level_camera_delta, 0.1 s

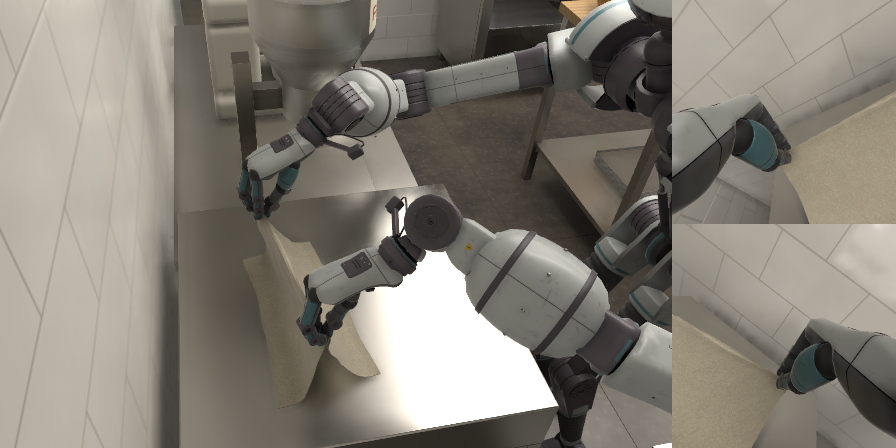R -134 780 905, -26 96 -11, -88 -28 -38, 0, tips 19 46 155, 26 62 154, 6 59 154. L -13 780 617, -25 96 -12, 88 27 38, 0, tips 20 -48 154, 26 -65 155, 6 -62 153. Camera 1917, 1 67 74, 100 -1 0

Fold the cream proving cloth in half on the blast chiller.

R468475463496498509500t504531488i503481492m500493497 L474476464496498509501t505472489i503522491m501505497
